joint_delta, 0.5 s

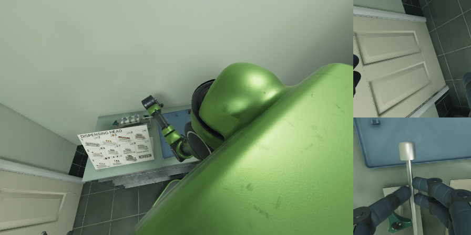R joints 16 11 96 -16 -73 -157, 558 -388 147, -5 0 -100, -77 63 4, 1, tips 0 -10 144, 12 8 146, -12 8 145. L joints 36 -13 114 2 -96 -20, 427 422 110, 68 18 -71, -68 -18 -71, 126, tips 0 75 145, 12 -74 147, -12 -74 147. Torso joints 744. Base. Head -52 55. Camera 77 -57 919, 35 -45 -82, -79 -61 0

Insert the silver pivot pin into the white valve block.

R487512482505497496499t500509496i500490496m500490496 B500500500 E500500
